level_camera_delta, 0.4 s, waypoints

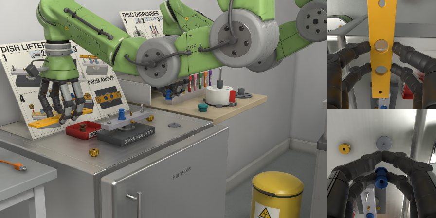R 30 311 1323, -1 100 0, 80 0 -61, 0, tips 18 -4 145, 18 6 145, -18 12 146, -18 -13 145. L -246 296 1003, 0 100 0, -80 0 60, 26, tips 18 20 146, 18 -21 146, -18 -21 146, -18 21 146. Base. Camera 422, 0 27 96, 100 -1 0

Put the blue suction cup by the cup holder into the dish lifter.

R411488434500500500501t500520488i500472482m500470483r500529484 L500500500500500500485t500479490i500531486m500532484r500469485 B500500500
